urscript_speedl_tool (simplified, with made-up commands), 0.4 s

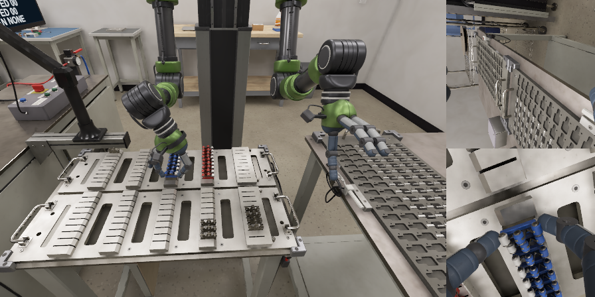R -151 458 480, -12 99 1, -98 -12 18, 59, tips 0 -27 145, 12 24 150, -12 74 147. L 271 289 334, 6 47 -88, -3 88 47, 126, tips 0 75 145, 12 -74 147, -12 -74 147. Base. Camera 512, 1 61 80, 100 -2 0

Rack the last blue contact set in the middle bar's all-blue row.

right: speedl(in_tool([0.000, -0.003, 0.022, 0.07, -0.01, 0.00]), a=5)
right: rq_move(142)
right: set_thumb([0.000, 0.000, 0.000])
right: set_index([0.000, 0.000, 0.000])
right: set_middle([0.000, 0.000, 0.000])
left: speedl(in_tool([0.000, 0.000, 0.000, 0.00, 0.00, 0.00]), a=5)
left: rq_move(0)
left: set_thumb([0.000, 0.000, 0.000])
left: set_index([0.000, 0.000, 0.000])
left: set_middle([0.000, 0.000, 0.000])
set_base([0.000, 0.000, 0.000])
